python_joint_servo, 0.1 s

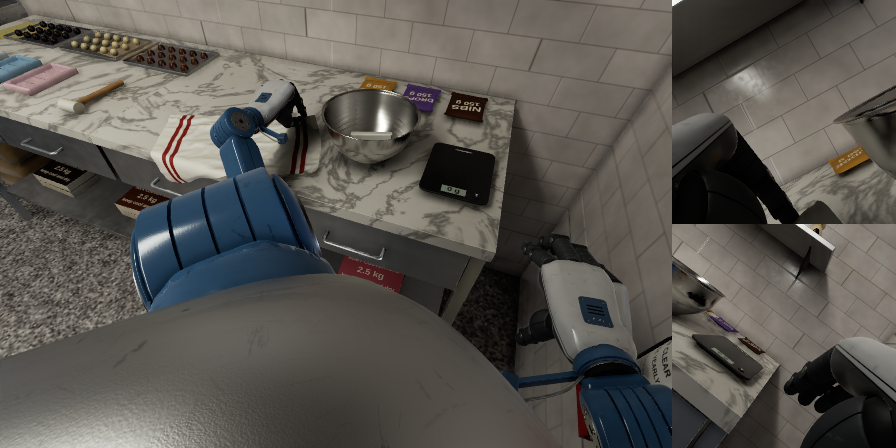R joints 30 14 -62 126 9 -56 26, 525 244 59, 33 46 -82, 47 67 57, 136, tips 21 -15 175, 30 149 177, 6 149 178, -18 150 173, -40 147 146. L joints 7 18 87 104 50 -63 -38, 342 969 57, 57 39 -72, -47 -57 -67, 0, tips 21 -53 177, 24 -73 178, 9 -64 89, -14 -61 79, -31 -59 72. Torso joints 380. Camera 85 77 593, 26 62 -74, 92 -38 0
right.servo_j([0.519, 0.249, -1.077, 2.194, 0.162, -0.978, 0.457])
right.gripper.move(0.136)
right.move_thumb(0.021, -0.015, 0.175)
right.move_index(0.030, 0.149, 0.177)
right.move_middle(0.006, 0.149, 0.178)
right.move_ring(-0.018, 0.150, 0.173)
right.move_little(-0.040, 0.147, 0.146)
left.servo_j([0.127, 0.317, 1.511, 1.818, 0.865, -1.104, -0.657])
left.gripper.move(0.000)
left.move_thumb(0.021, -0.053, 0.177)
left.move_index(0.024, -0.073, 0.178)
left.move_middle(0.009, -0.064, 0.089)
left.move_ring(-0.014, -0.061, 0.079)
left.move_little(-0.031, -0.059, 0.072)
torso.move(0.380)

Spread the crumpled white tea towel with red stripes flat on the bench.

right.move_index(0.030, 0.148, 0.177)
left.servo_j([0.137, 0.304, 1.514, 1.816, 0.878, -1.071, -0.681])
left.move_thumb(0.022, -0.065, 0.174)
left.move_index(0.026, -0.060, 0.174)
left.move_little(-0.030, -0.059, 0.072)
